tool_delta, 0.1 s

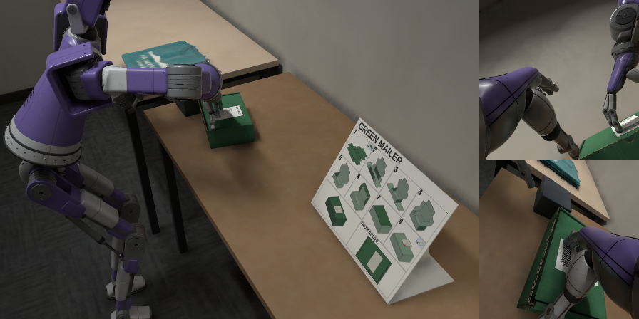R -158 954 1633, 8 100 -5, -3 5 100, 96, tips 15 -26 115, 21 119 116, 4 118 117, -13 120 113. L -283 871 1751, 91 38 18, -37 93 -8, 96, tips 15 12 123, 21 -104 125, 4 -106 126, -13 -107 122. Base. Camera 1818, -4 57 82, 100 7 0

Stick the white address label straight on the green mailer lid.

R499498494502501500500t499500499m501502501r500500500 L500500500t500500500i500499500m500501500r500500500 B500500500
